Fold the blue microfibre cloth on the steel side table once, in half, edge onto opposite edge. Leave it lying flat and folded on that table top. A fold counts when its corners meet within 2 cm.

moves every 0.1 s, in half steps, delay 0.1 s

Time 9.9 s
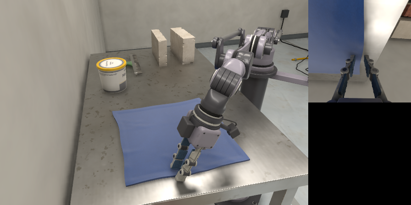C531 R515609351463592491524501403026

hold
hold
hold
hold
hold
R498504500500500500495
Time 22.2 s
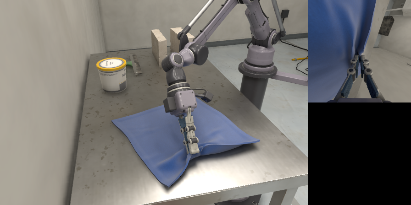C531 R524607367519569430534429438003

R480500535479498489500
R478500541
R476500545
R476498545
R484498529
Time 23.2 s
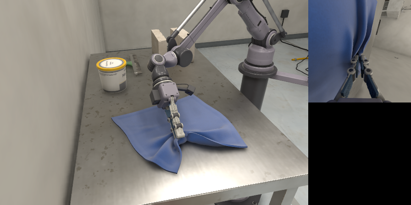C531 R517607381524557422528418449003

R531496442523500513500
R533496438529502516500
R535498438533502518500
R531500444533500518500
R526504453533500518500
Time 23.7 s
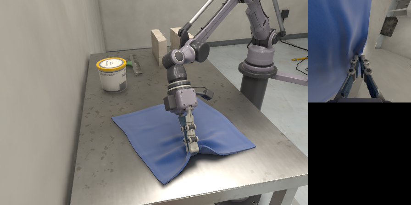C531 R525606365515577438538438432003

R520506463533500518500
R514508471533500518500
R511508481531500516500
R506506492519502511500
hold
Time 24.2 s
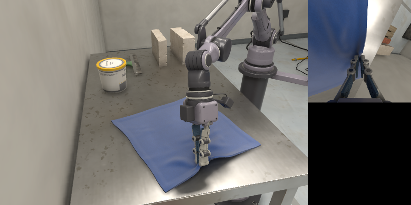C531 R530607357502593463545466418003

hold
R500500500
hold
R500500500502500500516
hold
R502496500502498500524
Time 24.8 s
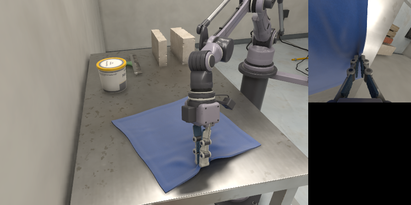C531 R530608357501593463545467417004

R510480503510498499500
R523466511520498501500
R553464523526498503500
R582470534528498502500
R598484541528498502500
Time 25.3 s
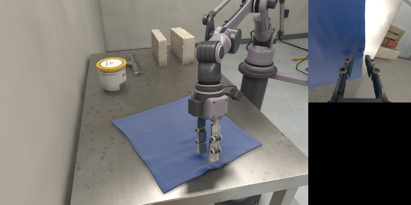C531 R535602360501597476546478414033

R603500545528498501500
R603514545524498501500
R596526541518498501500
R578532532510498499500
R553532521
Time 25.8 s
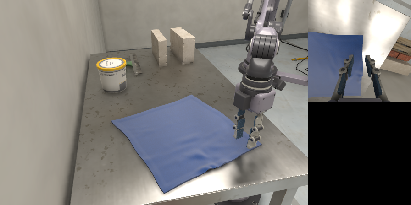C531 R562603371499600498548498412033

R527522511
hold
hold
hold
hold
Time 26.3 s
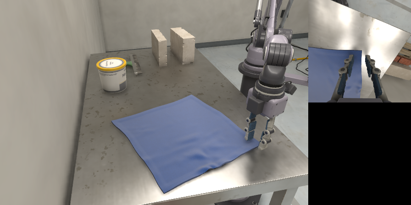C531 R569607374500600499549500413033

R500500500
R502504500
R504508500
R506510500
R506510502
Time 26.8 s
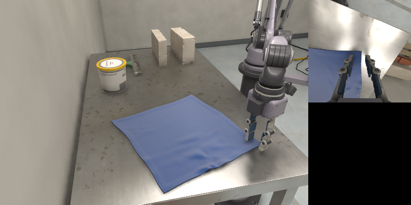C531 R570608374500600499548499413033

R504512502
R502512500
R500500500
hold
hold
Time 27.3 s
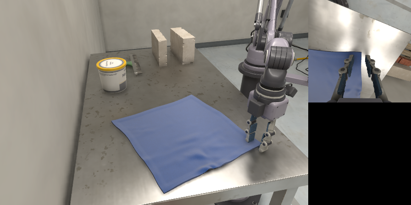C531 R570609374500600500549500413033

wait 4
R502502500500502500500
R502502502502502500494
R502502504
R498502504500500500487
R498502504
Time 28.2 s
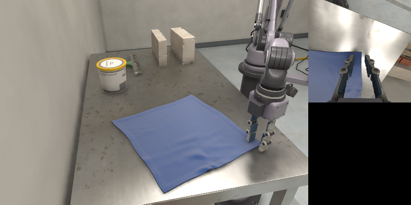C531 R570609375500600501548501412027

R496502506500500498492
R496504506
R496504506500500500497
R496504506
R496504506498500500495
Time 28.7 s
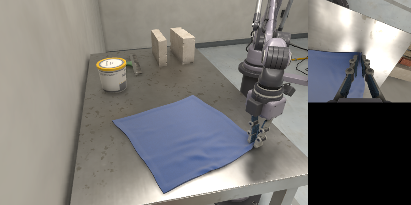C531 R570609376500600501548501412006

R496502506
R496502506500500500500
hold
hold
R498502502498500498500
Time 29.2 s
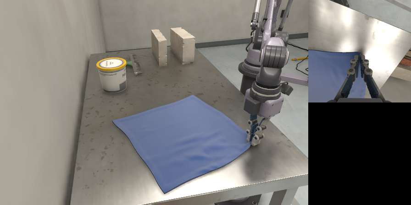C531 R569609378500600500548500412003

R496494506486500493500
R493484510473500487500
R491472517467500484500
R489464521467500482500
R486460529467500480500
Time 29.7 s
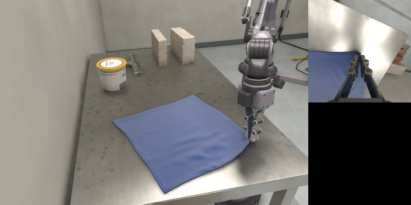C531 R568606380508598485547483414003

R480458535467500482500
R474456545467500482500
R469458558467500482500
R462464570467500482500
R458470578467500482500
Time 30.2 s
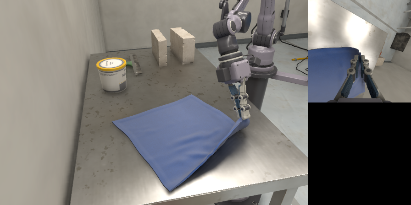C531 R562595391524587456541450424003

R453480587471500484500
R451492591477500487500
R451504593
R451514591
R454526583
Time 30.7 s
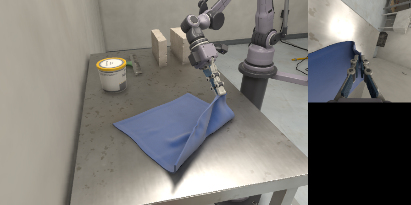C531 R549591414534571438533429438003

R458534574
R465536562
R474532547
R487518525500500500500
R496506506
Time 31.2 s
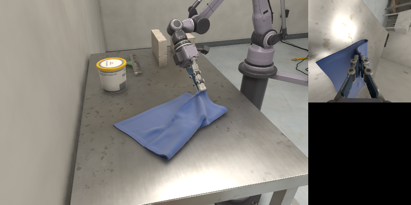C531 R539599433534571438533429438003

hold
hold
R500500500
hold
R496500504
R483502523500494500500
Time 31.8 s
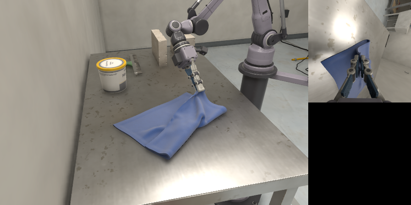C531 R538599434534571438534429438003

R468506542500488500500
R463510548498486498500
R466514544500486500500
R476516531500488500500
R485516519500490500500
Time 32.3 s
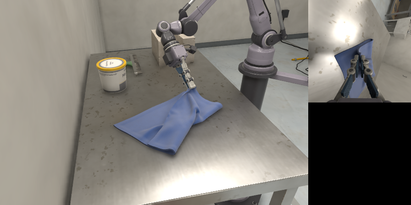C531 R531601443540571441539429441003

R492510508
hold
R500500500500498500500
hold
hold
